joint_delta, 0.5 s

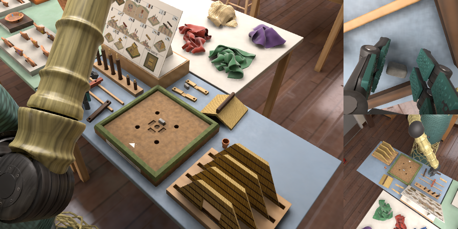R joints 124 -13 42 109 -57 -33 138, 542 193 -3, 0 0 -100, -76 -64 0, 41. Torso joints 625. Base. Camera -41 -617 877, 59 37 -72, 53 -85 0

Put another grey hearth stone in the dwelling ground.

R500498499500500502501480 B500500500
